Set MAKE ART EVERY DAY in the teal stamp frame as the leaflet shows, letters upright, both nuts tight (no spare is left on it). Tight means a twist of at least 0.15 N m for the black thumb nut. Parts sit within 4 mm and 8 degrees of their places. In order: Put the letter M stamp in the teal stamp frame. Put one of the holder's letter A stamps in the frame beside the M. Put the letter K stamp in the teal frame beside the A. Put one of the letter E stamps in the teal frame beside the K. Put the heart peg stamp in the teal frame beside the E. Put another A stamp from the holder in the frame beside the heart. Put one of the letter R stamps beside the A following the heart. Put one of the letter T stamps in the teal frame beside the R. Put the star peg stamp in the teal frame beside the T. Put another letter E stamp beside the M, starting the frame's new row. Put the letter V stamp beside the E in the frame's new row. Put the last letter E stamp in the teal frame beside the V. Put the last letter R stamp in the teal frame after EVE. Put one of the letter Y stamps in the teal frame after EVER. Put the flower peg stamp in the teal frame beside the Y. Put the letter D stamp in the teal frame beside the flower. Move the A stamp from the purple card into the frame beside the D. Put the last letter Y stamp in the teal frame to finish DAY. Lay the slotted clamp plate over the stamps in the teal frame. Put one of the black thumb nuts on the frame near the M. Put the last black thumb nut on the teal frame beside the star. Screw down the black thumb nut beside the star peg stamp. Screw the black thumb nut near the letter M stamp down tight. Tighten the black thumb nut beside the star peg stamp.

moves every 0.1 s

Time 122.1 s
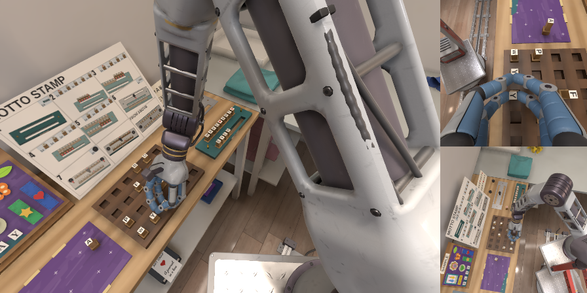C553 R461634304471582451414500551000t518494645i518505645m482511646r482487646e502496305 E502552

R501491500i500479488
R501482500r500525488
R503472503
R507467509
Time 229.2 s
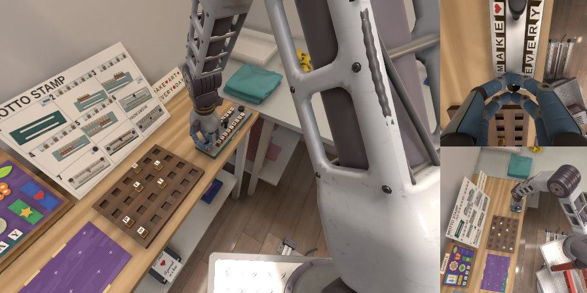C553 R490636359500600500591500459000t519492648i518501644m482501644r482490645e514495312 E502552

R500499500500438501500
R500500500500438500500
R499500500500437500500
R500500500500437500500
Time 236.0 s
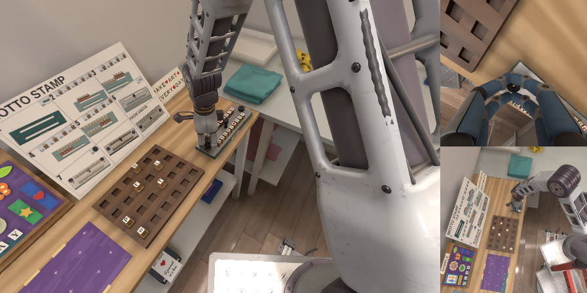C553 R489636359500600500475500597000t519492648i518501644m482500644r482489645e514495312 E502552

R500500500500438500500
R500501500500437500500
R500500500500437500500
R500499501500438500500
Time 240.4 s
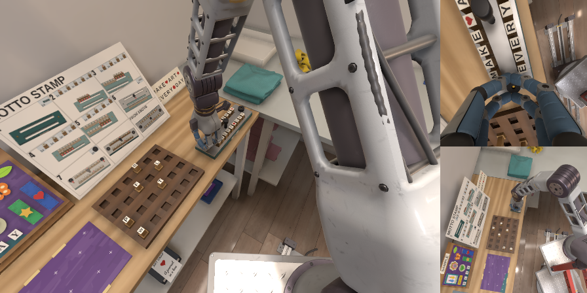C553 R490637359500600500565500424000t519491648i518501644m482501644r482490645e514496312 E502552

hold
R499499500500475500500
R500497501500450500500
R500497500500439500500i500487494
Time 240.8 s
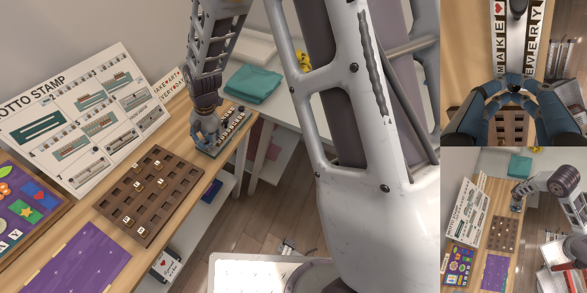C553 R490636359500600500592500460000t519492648i518501644m482501644r482490645e514496312 E502552

R500498500500438500500
R500499500500438500500
R500500500500438500500
R500500499500438500500
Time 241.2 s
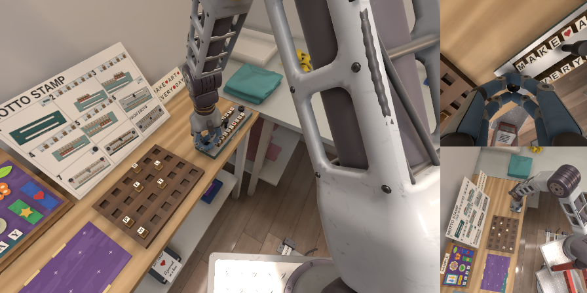C553 R490636359500600500589500546000t519492648i518501644m482501644r482490645e514495312 E502552

R500500499500437500500
R500500500500437500500
R500500501499438500500
R500500501499438500500
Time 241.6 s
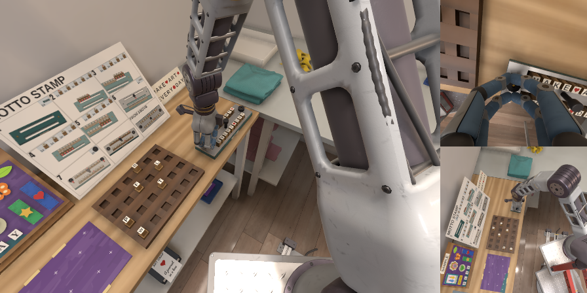C553 R490636359500600500519500598000t519492648i518501644m482501644r482490645e514495312 E502552

R500500501500438500500
R500500500500438500500
R500500500500438500500
R500500500500438500500
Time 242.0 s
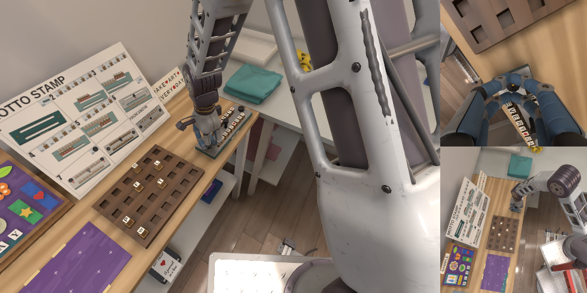C553 R490636359500600500435500576000t519492648i518501644m482501644r482490645e514495312 E502552

R499500500500437500500
R499500500500437500500
R500500500499438500500
R501500500500438500500
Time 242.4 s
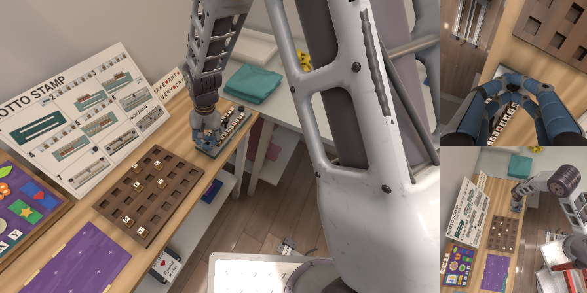C553 R489636359500600500400500497000t519492648i518501644m482501644r482490645e514495312 E502552

R501501500500438500500
R500500499500438500500
R500501500500438500500
R500500501500437500500
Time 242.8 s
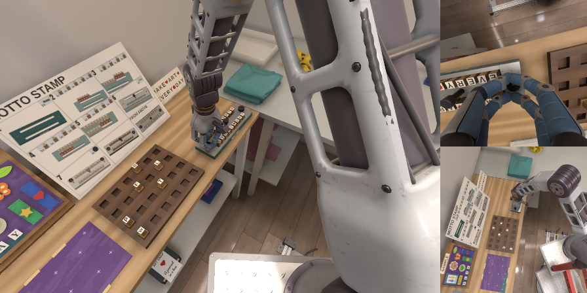C553 R490636359500600500440500420000t519492648i518501644m482501644r482490645e514495312 E502552

R500500501500437500500
R499500500500438500500
R499500500500442500500
R500502500500463500500
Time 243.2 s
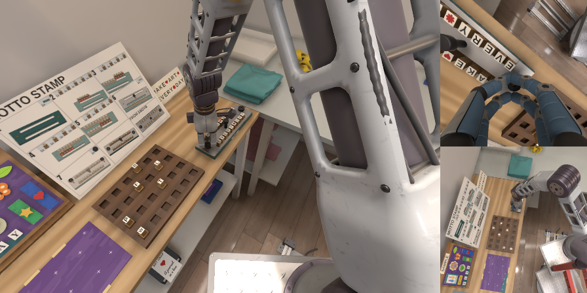C553 R490636359500600500520500402000t519492648i518501644m482501644r482490645e514495312 E502552

R500504499500489500500
R500504499500522500500
R500503500500548500500
R500503499500561500500
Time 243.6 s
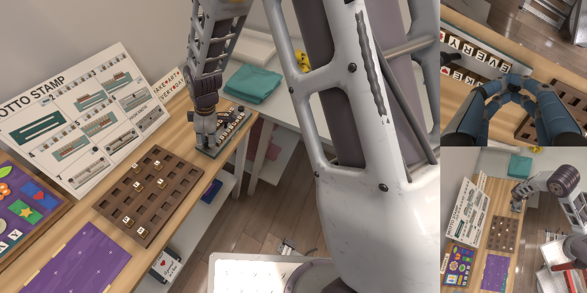C553 R490637359500600500482500402000t519491649i518500644m482501644r482490645e514496313 E502552

R499502499500563500500
R499502499500563500500
R499503500500564500500
R499502500500564500500
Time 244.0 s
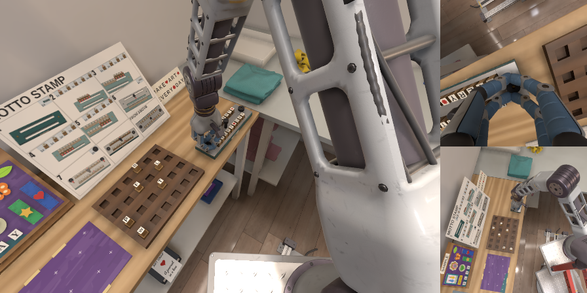C553 R490637359500600500412500453000t519491649i518500644m482501644r482490645e514496313 E502552

R499502501500564500500
R499502501500564500500
R499501501500563500500
R499501501501563500500
